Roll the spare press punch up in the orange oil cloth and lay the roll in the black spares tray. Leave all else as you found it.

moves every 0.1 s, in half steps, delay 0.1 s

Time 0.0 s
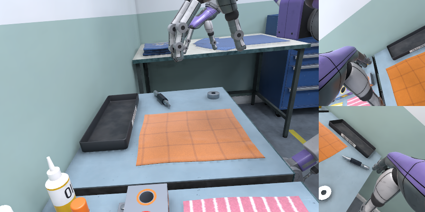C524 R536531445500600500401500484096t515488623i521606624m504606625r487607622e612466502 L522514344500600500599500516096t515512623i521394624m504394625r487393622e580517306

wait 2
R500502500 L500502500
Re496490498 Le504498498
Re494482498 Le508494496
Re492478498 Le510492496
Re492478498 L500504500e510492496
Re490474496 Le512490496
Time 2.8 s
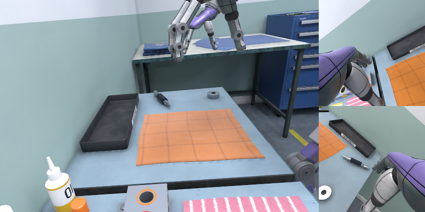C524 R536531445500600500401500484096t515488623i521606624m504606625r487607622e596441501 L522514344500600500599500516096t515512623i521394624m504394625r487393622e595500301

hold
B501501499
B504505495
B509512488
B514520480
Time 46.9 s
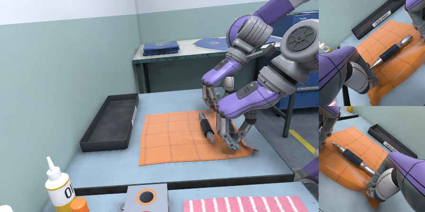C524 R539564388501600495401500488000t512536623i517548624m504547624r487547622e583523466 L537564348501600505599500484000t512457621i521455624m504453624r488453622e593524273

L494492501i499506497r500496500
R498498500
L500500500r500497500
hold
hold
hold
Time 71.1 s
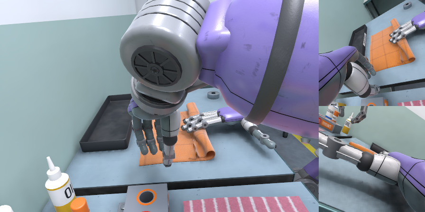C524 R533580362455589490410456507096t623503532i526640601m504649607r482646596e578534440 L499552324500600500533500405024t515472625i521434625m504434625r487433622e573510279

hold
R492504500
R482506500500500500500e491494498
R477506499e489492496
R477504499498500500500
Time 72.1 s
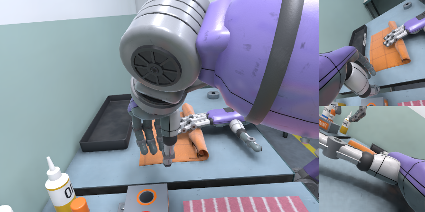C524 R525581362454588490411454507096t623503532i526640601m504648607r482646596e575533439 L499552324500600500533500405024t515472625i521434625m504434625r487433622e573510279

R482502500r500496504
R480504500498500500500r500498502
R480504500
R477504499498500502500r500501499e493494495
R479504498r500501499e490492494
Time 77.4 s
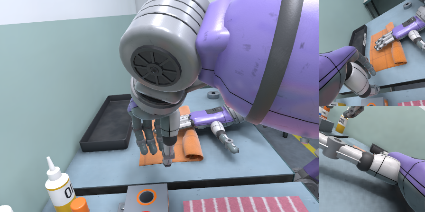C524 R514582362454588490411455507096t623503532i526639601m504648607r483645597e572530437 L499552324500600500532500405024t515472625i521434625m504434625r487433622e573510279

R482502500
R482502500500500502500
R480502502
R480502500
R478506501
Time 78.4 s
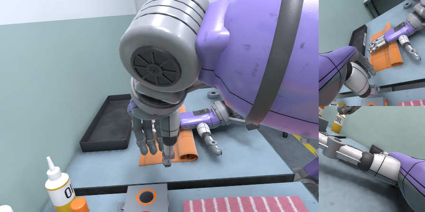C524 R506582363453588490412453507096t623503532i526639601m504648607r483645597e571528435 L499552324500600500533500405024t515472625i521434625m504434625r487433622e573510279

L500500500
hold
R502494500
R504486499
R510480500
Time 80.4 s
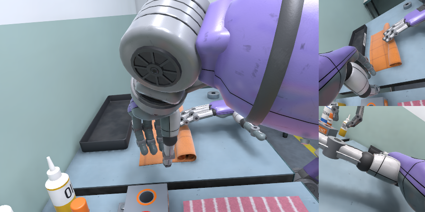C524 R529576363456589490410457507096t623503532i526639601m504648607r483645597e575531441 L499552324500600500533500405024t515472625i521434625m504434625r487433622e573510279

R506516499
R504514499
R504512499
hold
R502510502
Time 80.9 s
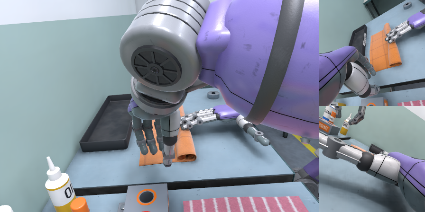C524 R530579363455589490411456507096t623503532i526641600m505652604r483646596e576533440 L499552324500600500533500405024t515472625i521434625m504434625r487433622e573510279

hold
hold
hold
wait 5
R494508499
R485508499
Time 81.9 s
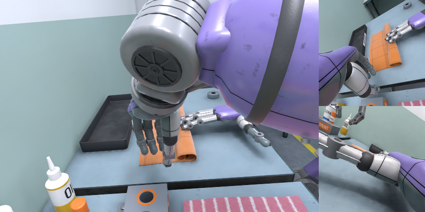C524 R530579363454588490411455507096t623503532i526641599m505652603r483646596e576533440 L499552324500600500532500405024t515472625i521434625m504434625r487433622e573510279

R482508500
R480510500
R478510501e490490500
R478510501
R480512500499500496500
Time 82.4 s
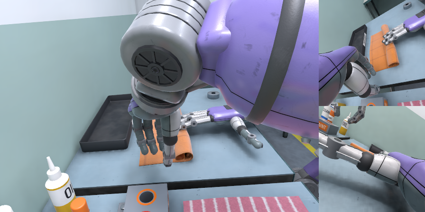C524 R525579363454588490411455507096t623503532i526641599m505651605r483647595e574531439 L499552324500600500533500405024t515472625i521434625m504434625r487433622e573510279

R480512502
R480512502
R476512501499500496500
R478514501
R480514502
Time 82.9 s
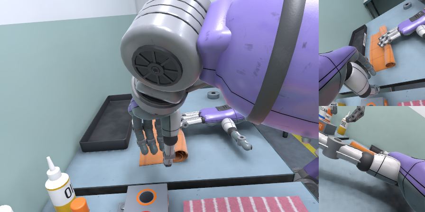C524 R520580362453588490412454507096t623503532i526642599m505650605r483647594e574531438 L499552324500600500533500405024t515472625i521434625m504434625r487433622e573510279

R482514502
R480512500499500496500
R480512500e492492493
R480512500499500496500
R480514500
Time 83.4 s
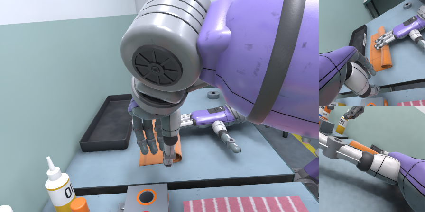C524 R515581363453588490412453507096t623503532i526641599m505650606r483648594e573530437 L499552324500600500533500405024t515472625i521434625m504434625r487433622e573510279

R480514502499500496500
R480514502
R480514502498500498500
R482510500
R482510500
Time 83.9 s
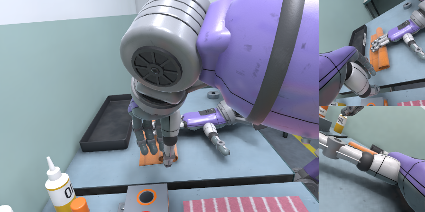C524 R510582363452587490412453507096t623503532i526640600m505649606r483647594e572529436 L499552324500600500533500405024t515472625i521434625m504434625r487433622e573510279

R480510500
R478510501
R486510501
hold
hold
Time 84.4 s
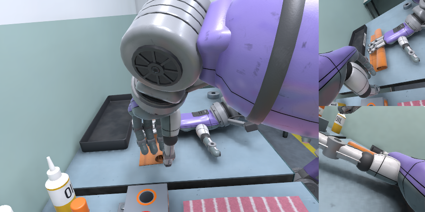C524 R505582362452587490412452507096t623503532i526640601m504649607r483647595e571529434 L499552324500600500532500405024t515472625i521434625m504434625r487433622e573510279

R498502502
R498494502e493492506
R498486502500500498500e491488506
R502480502e492490508
R512478499
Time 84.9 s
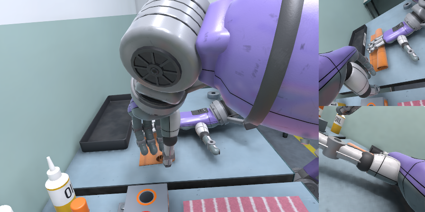C524 R505580363453588490412453507096t623503532i526639601m504648607r483645597e570527436 L499552324500600500533500405024t515472625i521434625m504434625r487433622e573510279

R518480500500500498500
R522480499
R525482501500500498500
R527488500500500498500
R529490502500500498500
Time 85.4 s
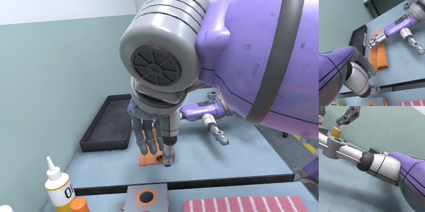C524 R510575363454588490411454507096t623503532i526639601m504648607r483645597e570527438 L499552324500600500533500405024t515472625i521434625m504434625r487433622e573511279

R529492502501500496500
R527492502e502496508
R527496502e501498506
R523502501
R521508502500500498500
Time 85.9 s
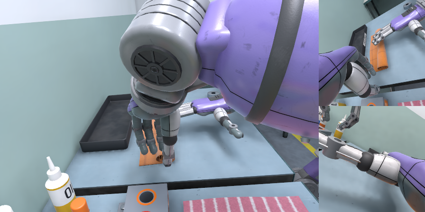C524 R517573363455589490411456507096t623503532i526639601m504648607r483645597e571527440 L499552324500600500533500405024t515472625i521434625m504434625r487433622e573510279

R518508500
R510514500
R504518499
R500518498
R500516498
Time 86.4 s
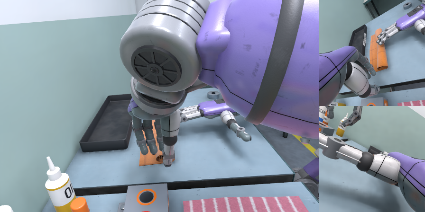C524 R521577363456589490410457507096t623503532i526639601m504648607r483645597e573529440 L499552324500600500532500405024t515472625i521434625m504434625r487433622e573510279

R496510499
R492506500
R488504501
R486504501
R484504501
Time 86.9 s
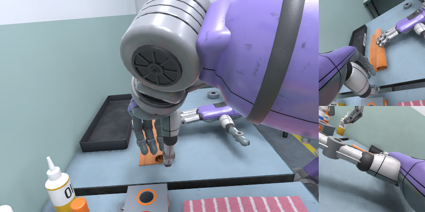C524 R520578363455589490411456507096t623503532i526640601m504651605r483645597e573530439 L499552324500600500533500405024t515472625i521434625m504434625r487433622e573510279

R482506502e491490498
R480508502
R480508500
R480508500
R482508502
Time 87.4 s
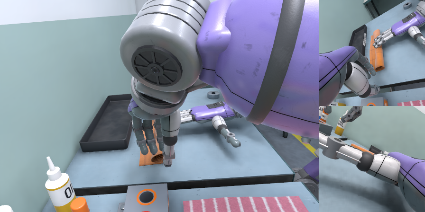C524 R515578363455589490411455507096t623503532i526641599m504650605r483646596e572528439 L499552324500600500533500405024t515472625i521434625m504434625r487433622e573510279

R482508500
R482508500
R482508500
R482508500
R482510500
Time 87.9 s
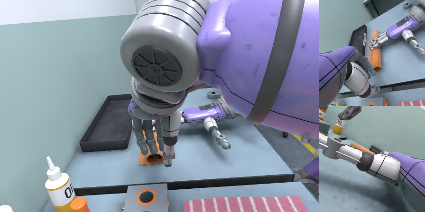C524 R510579363455589490411455507096t623503532i526642599m504650605r483646596e571528437 L499552324500600500533500405024t515472625i521434625m504434625r487433622e573510279

R482510500
R482510502
R482510502e491492496
R480510502
R482510500
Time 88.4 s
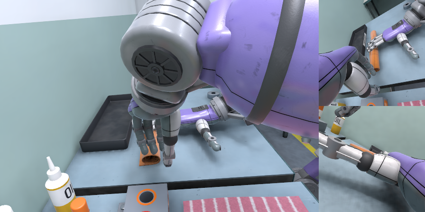C524 R506580363455589490411455507096t623503532i526641599m504650605r483647595e570527436 L499552324500600500533500405024t515472625i521434625m504434625r487433622e573510279

R482512500
R484510501
hold
R498506500
hold
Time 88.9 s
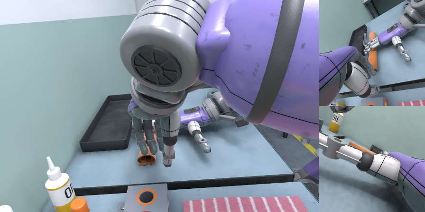C524 R501580363455589490411456507096t623503532i526641600m504649606r483646596e568526435 L499552324500600500533500405024t515472625i521434625m504434625r487433622e573510279

hold
R502498502
R504490501
R508482500
R512476499
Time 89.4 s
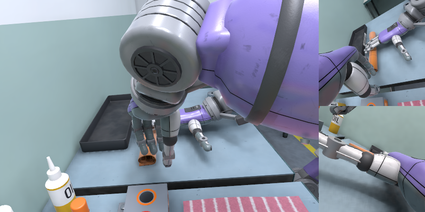C524 R502579363456589490410456507096t623503532i526640601m504648607r483645597e568526435 L499552324500600500533500405024t515472625i521434625m504434625r487433622e573510279

R518474500
R523478501e496492511
R525486501
R527492500
R527498502
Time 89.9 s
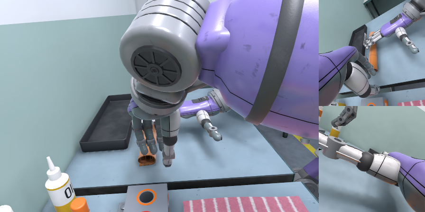C524 R507574363456589490410457507096t623503532i526639601m504648607r483645597e568525438 L499552324500600500533500405024t515472625i521434625m504434625r487433622e573510279

R521498502
R513500501
hold
hold
hold
R502506500
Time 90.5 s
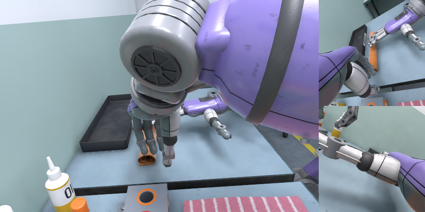C524 R511574363456589490410457507096t623503532i526639601m504648607r483645597e569526439 L499552324500600500533500405024t515472625i521434625m504434625r487433622e573510279

R502514500
R502518500
R500516500
R500514500
R498512500
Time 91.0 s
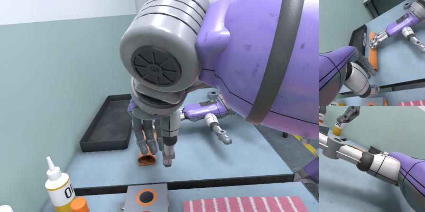C524 R511577363456589490410457507096t623503532i526639601m504649606r483645597e570527439 L499552324500600500533500405024t515472625i521434625m504434625r487433622e573510279

R494508499
R490504500e493494497
R488504501e493492497
R488504501
R485504499
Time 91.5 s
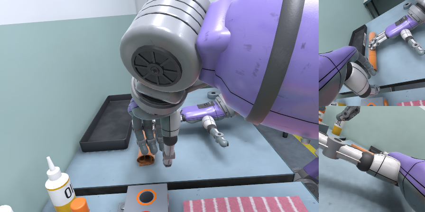C524 R509578363455589490411456507096t623503532i526640601m505651604r483645597e570527438 L499552324500600500533500405024t515472625i521434625m504434625r487433622e573510279

R484506500
R482508500
R484508500
R488502501
R496494501
